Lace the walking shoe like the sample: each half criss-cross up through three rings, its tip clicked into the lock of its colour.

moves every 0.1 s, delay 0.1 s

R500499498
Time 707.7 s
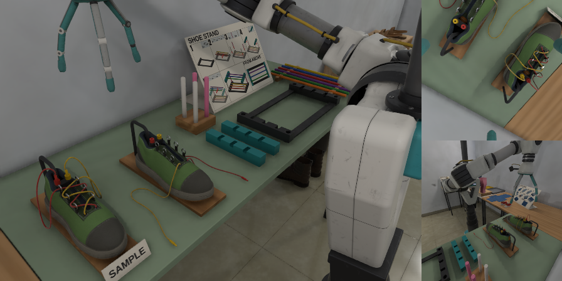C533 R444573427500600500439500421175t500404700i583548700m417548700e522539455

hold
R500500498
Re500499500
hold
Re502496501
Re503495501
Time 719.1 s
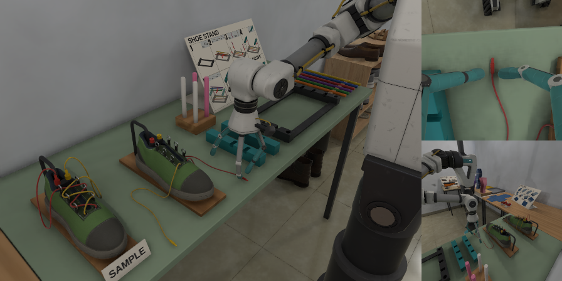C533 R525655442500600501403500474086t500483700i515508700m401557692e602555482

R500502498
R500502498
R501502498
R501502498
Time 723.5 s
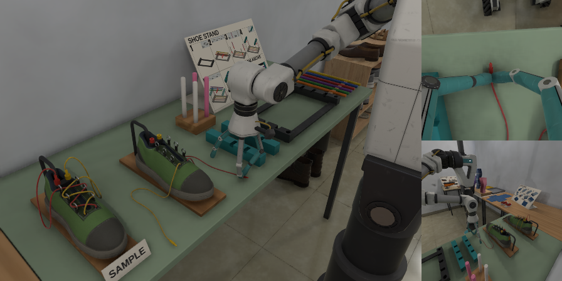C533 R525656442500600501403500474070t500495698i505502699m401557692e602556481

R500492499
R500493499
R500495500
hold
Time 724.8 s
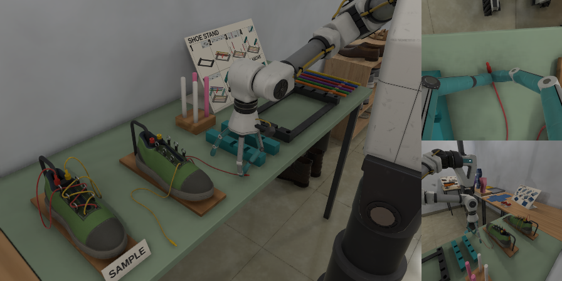C533 R525655442500600501403500474070t500495698i506500699m401557692e602556481

hold
hold
hold
Rt500493501i504503499
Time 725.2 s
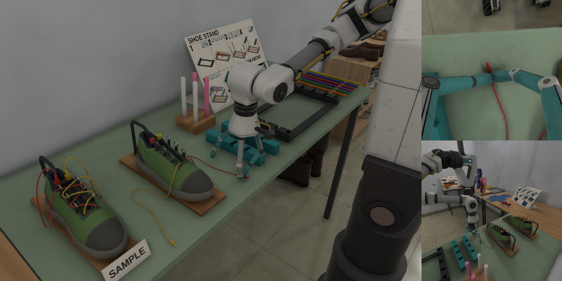C533 R525657442500600501403500474070t500495698i506500699m401557692e602557481

Rt500494500i504502499
Rt500494500
Rt500493501i506505501
Rt500493501
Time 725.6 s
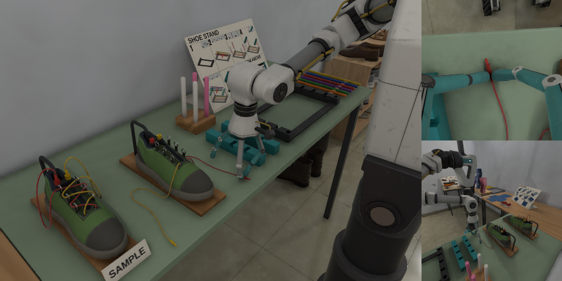C533 R525657442500600501403500474077t500489698i509502698m401557692e602557481

Rt500496501i503504501
hold
Rt500501501
hold
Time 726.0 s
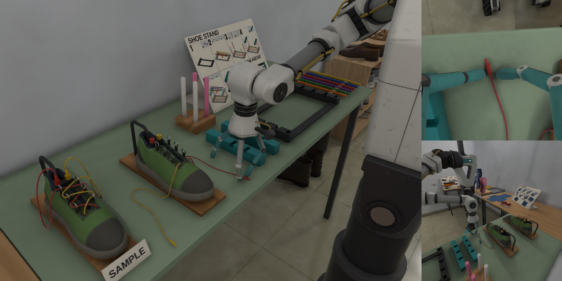C533 R525657442500600501403500474084t500483699i513507699m401557692e602557481

Rt500501500
hold
hold
hold
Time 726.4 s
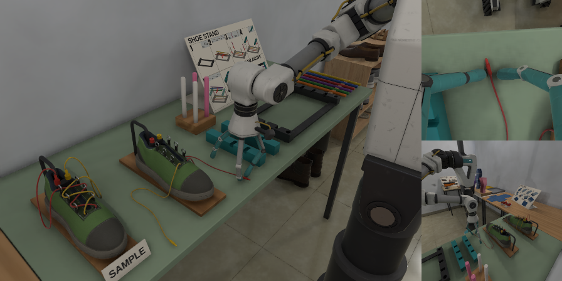C533 R525657442500600501403500474084t500484700i513507699m401557692e602557481

hold
R500500499
hold
hold
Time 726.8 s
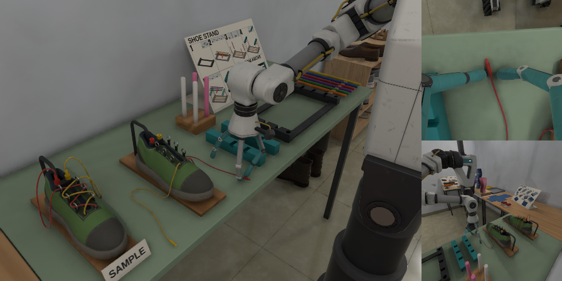C533 R525657442500600501403500474083t500485699i513507699m401557692e602557481

R500500499
hold
R501500499
R501500499
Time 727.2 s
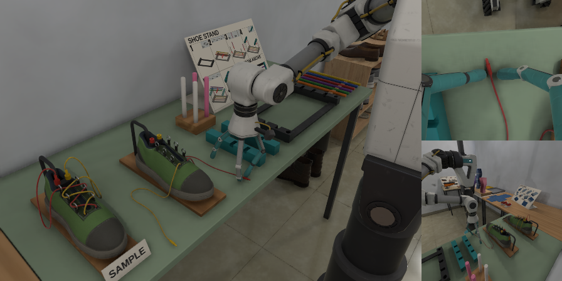C533 R525657442500600501403500474083t500485699i513507699m401557692e602557481

R501501499
Ri500501501
R500502498t500499501
R500499499t500498501i500502502
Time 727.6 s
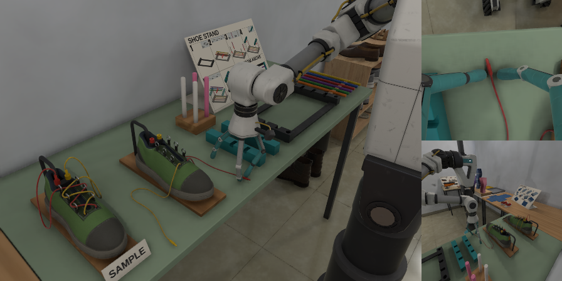C533 R525658442500600501403500474083t500485699i513507699m401557692e602557481

hold
Rt500498501
Ri501503501
Rt500501499i501504500
Rt500502499i502504500
Rt500502498i502504499
R500500498t500501500i502502500
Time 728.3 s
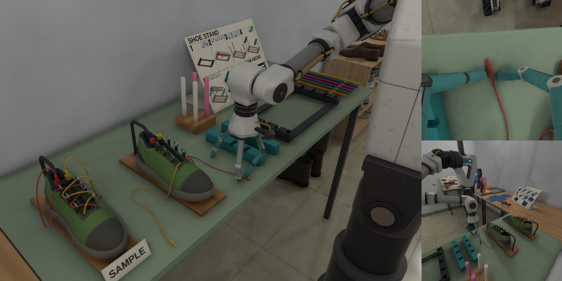C533 R525657442500600500403500474084t500485699i513509699m401557692e602557481

R500499499i502500500
Rt500499501i501497501
Ri501495501
Ri499493501
Ri498494501
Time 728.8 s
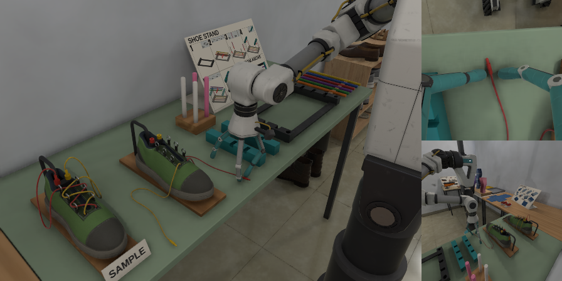C533 R525657442500600500403500474084t500485700i515507700m401557692e602557481

Ri497497500
R501499499i497501500
R500498499i498505499
R501497498500496500500i500509499
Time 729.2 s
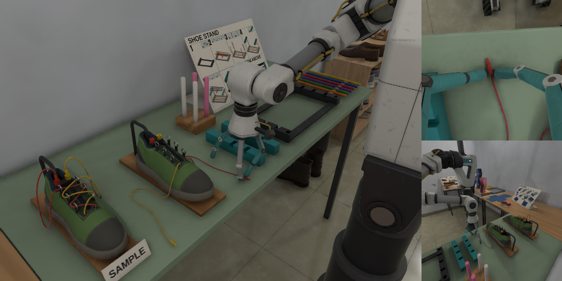C533 R525657442500600500403500474082t500485700i512504700m401557692e602557481

R502497497500490500500
R504498497500484500500i502501500
R504499497500481500500i502497500
R503500497500484500500i501496500
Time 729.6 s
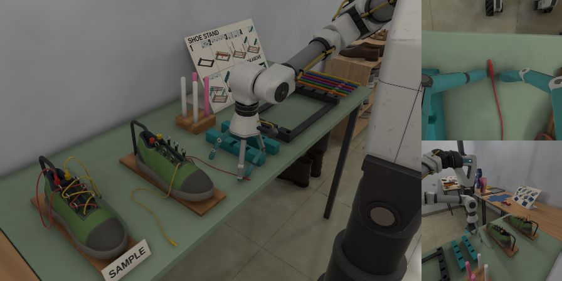C533 R526657441500600500407500463085t500485700i513511699m401557692e602556481

hold
R501501498
hold
hold
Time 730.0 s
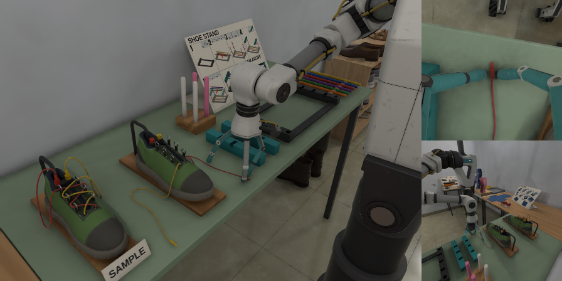C533 R526657441500600500412500453084t500485700i513508699m401557692e602556482

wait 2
Rt500504500i496497501
Rt500503501
Rt500503501i496497501
Rt500505501i495498501
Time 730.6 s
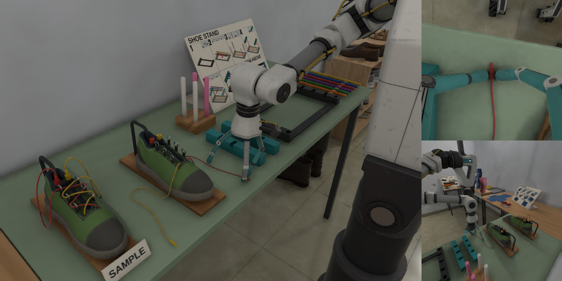C533 R526657441500600500412500453079t500488700i511506700m401557692e602556482

Rt500506500i495498501
Rt500507499i494497500
Rt500509497i493496498
R500501500t500508497i492496497
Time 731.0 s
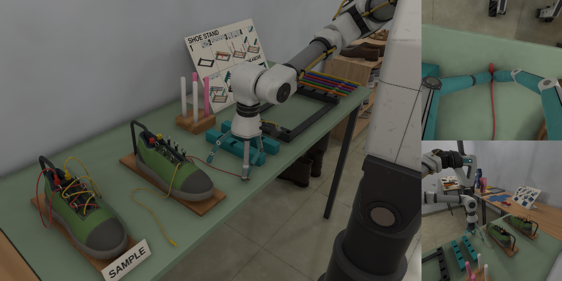C533 R526657441500600500412500453073t500493700i507504701m401557692e602556482

Rt500506497i495497497
Rt500502498i497497498
Rt500499499i498496498
Rt500497500i499495498
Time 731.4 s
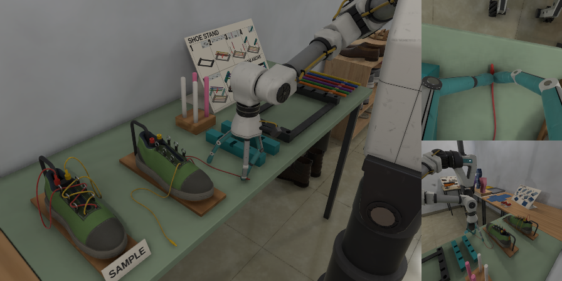C533 R526657441500600500412500453071t500496698i506504700m401557692e602556482

Rt500495501i499495498
Rt500496502
hold
R500499499
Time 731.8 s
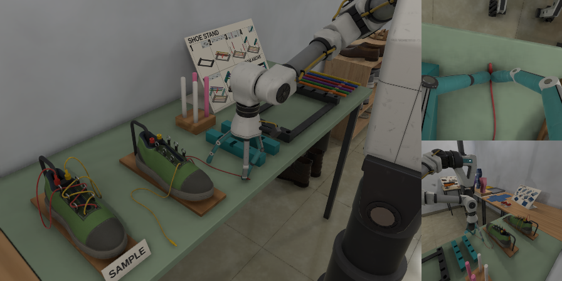C533 R526657441500600500412500453074t500490700i506501698m401557692e602556482

R500497498t500504499i500503501
R500494498t500507499i499505502
R500491498t500508498i498506502
R500490499t500505499i499502501
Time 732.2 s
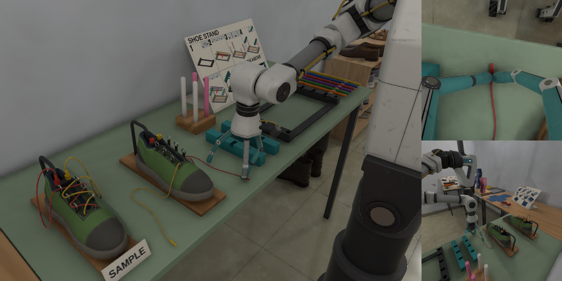C533 R526657441500600500412500453072t500494699i506504699m401557692e602555482

R501489499t500499500i500498499
R500500499t500497501i501496499
Rt500497501
Rt500498500
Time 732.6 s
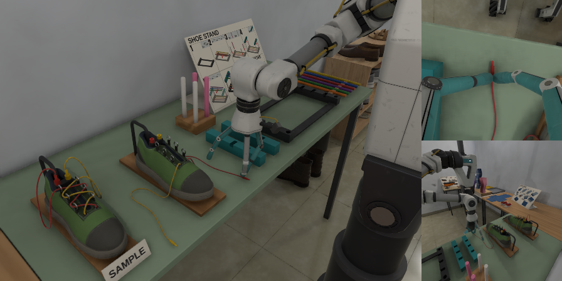C533 R526655441500600500412500453072t500495699i506505700m401557692e603554482

hold
hold
hold
hold
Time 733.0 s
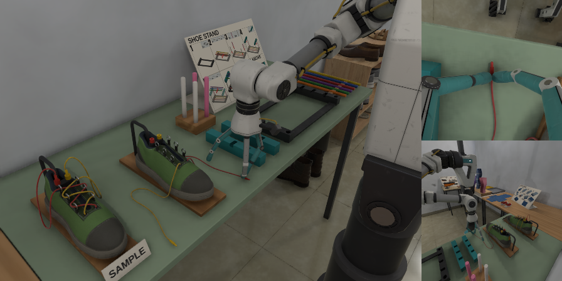C533 R526655441500600500412500453072t500493699i506504700m401557692e602555482

hold
Rt500495500i505502499
hold
Rt500494500i505503500
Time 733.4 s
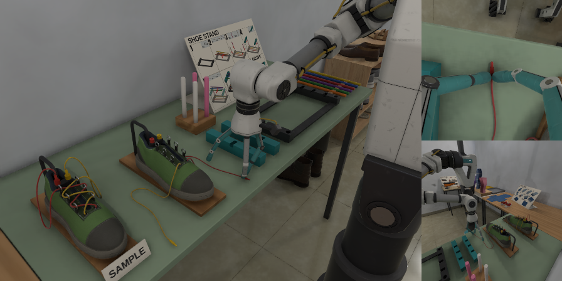C533 R526656441500600500412500453076t500491699i508504699m401557692e602555482

Rt500495500i504503501
hold
hold
hold
hold
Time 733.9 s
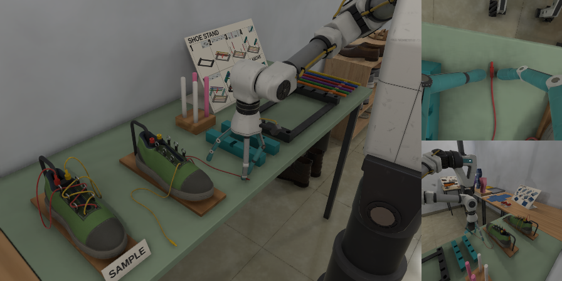C533 R526656441500600500412500453084t500484699i513508700m401557692e602555482

hold
R499501499
R499503499
R499504499
hold
R500501499
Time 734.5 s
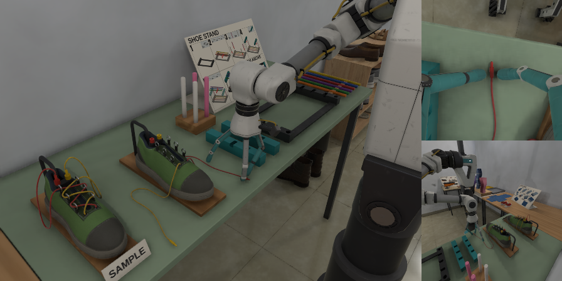C533 R526657441500600500412500453084t500484699i513508700m401557692e602556482

R500501499
hold
hold
hold
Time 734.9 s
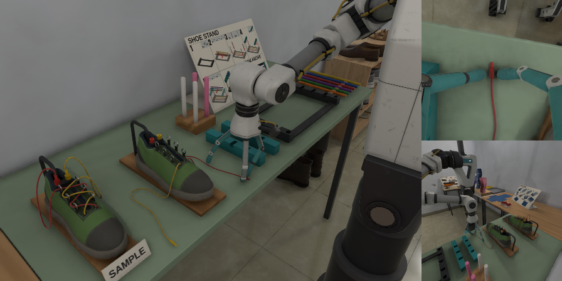C533 R526657441500600500412500453084t500484699i513508700m401557692e602556482

Rt500505500
Ri493496498
Rt500505500
Rt500506500i494496499
Rt500507499
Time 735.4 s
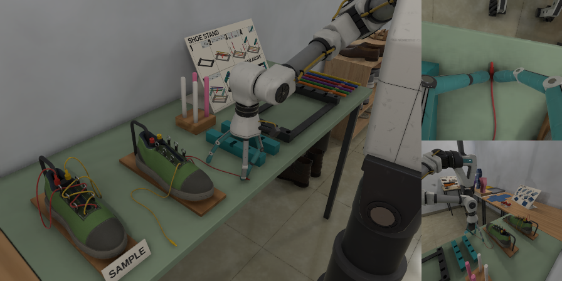C533 R526657441500600500412500453075t500490699i507504698m401557692e602556481

Rt500505499
Rt500505499i499499500
Rt500506498
Rt500506498
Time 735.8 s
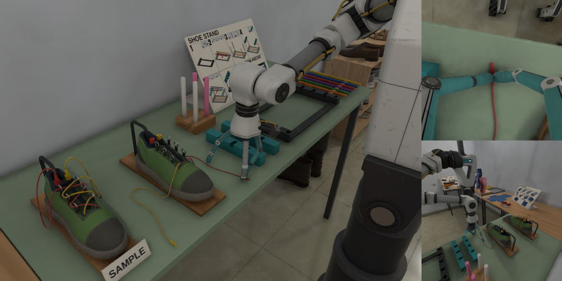C533 R526657441500600500412500453071t500496699i507504699m401557692e602556482

Rt500505498
Rt500503499
Rt500502500
hold
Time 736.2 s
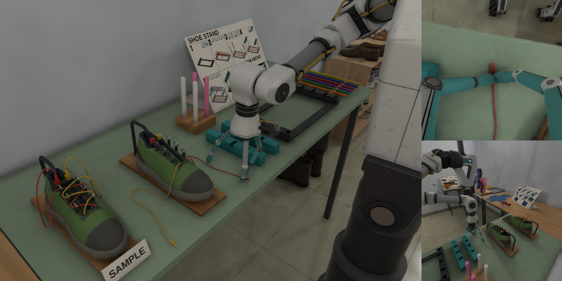C533 R526657441500600500412500453070t500498698i507505699m401557692e602556482

hold
Rt500497500i493494498
Rt500496500i493493497
Rt500495500i493492497
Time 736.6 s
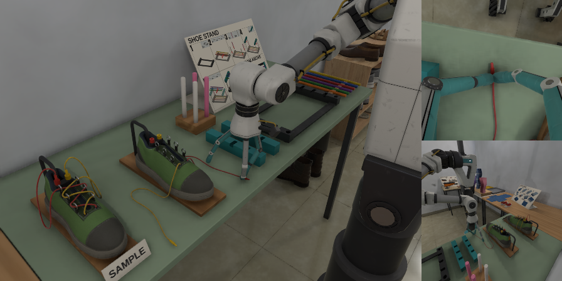C533 R526657441500600500412500453070t500496699i505503699m401557692e602556482

Rt500498500i492493496
Rt500502500i492494496
Rt500506499i491496496
hold
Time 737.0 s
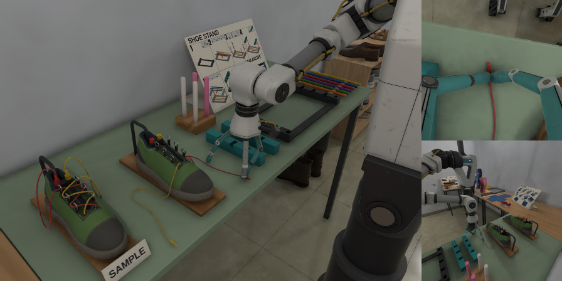C533 R526657441500600500412500453071t500492699i504501698m401557692e602556482

Rt500505499i499501499
Rt500507499i498500499
Ri497500498
Rt500506499i495497498
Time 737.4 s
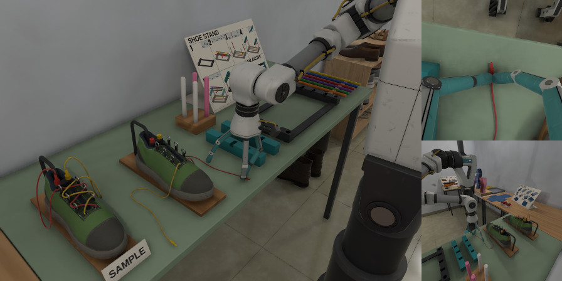C533 R526657441500600500412500453070t500495699i504504698m401557692e602556482

Ri494494497
Rt500504498i494492497
hold
R499499498
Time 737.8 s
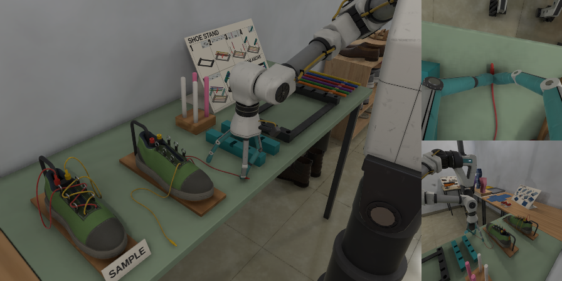C533 R526657441500600500412500453069t500497699i504504698m401557692e602556482

R500497498
R500495498
R500493499
R500490499
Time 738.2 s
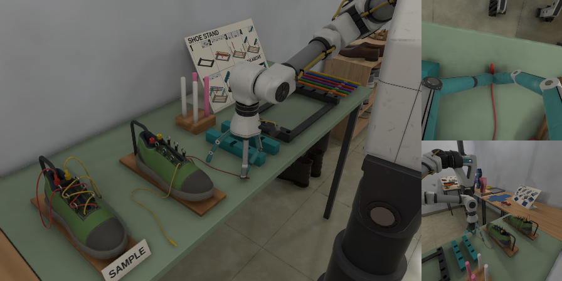C533 R526656441500600500412500453070t500496699i504504698m401557692e602556482

R500488499
R500486499
R500484499
R500482499
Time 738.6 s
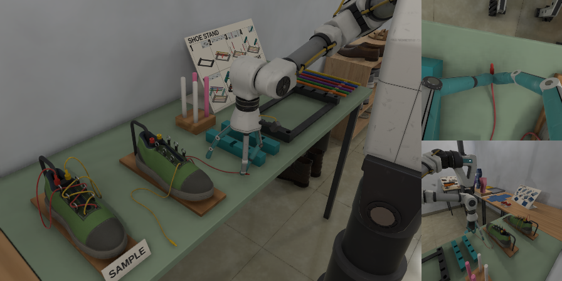C533 R525653441500600500412500453070t500496699i504504698m401557692e602554482

R500481499
R499483499
R499484499
R499488499
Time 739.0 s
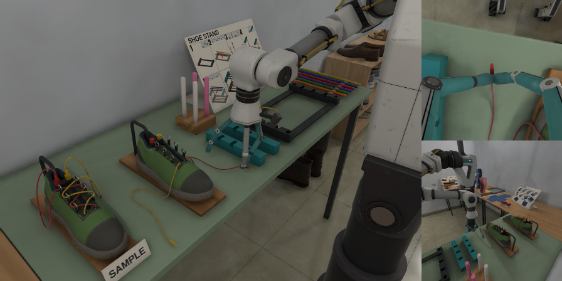C533 R525647441500600500412500453070t500496699i504504698m401557692e603552483

hold
hold
hold
hold
R499494498500503500500
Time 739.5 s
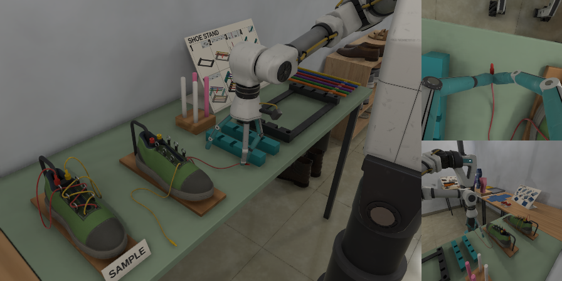C533 R525645441500600500412500453070t500496699i504504698m401557692e603551483

R497488497501507500500
R493480497501513501500
R490474496501517501500
R487470496501520502500
